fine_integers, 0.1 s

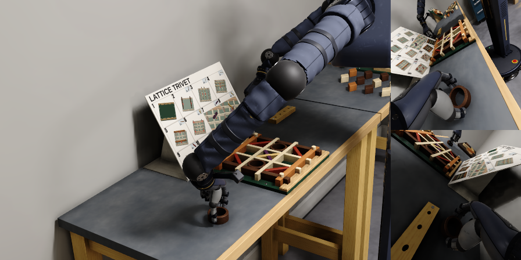R 426 -296 26, 1 1 -100, 37 93 2, 53, tips 15 12 125, 24 80 125, 6 81 125, -10 40 60, -21 40 54. L 390 464 25, 1 -1 -100, 3 100 -1, 53, tips 15 -13 125, 24 -81 125, 6 -81 125, -10 -40 61, -21 -40 55. Base. Camera -2 1783 866, 29 -87 -39, -95 -29 -6
42569,-29591,2562,5951,30774,253,5321,1479,1245,12450,2438,8029,12549,622,8103,12524,-958,4018,5954,-2110,3975,5437,39011,46440,2535,490,31350,-228,5316,1536,-1275,12454,2397,-8104,12547,630,-8077,12519,-963,-4025,6093,-2075,-4026,5505,0,0,0

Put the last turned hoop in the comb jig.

42565,-29594,2560,5950,30776,252,3894,1582,1526,12451,2334,7630,12551,622,8004,12524,-959,4120,5806,-2106,4076,5270,39009,46432,2538,491,31350,-229,3869,1532,-1663,12453,2311,-7807,12555,632,-7681,12522,-962,-4120,5854,-2081,-4015,5342,15,-7,-2
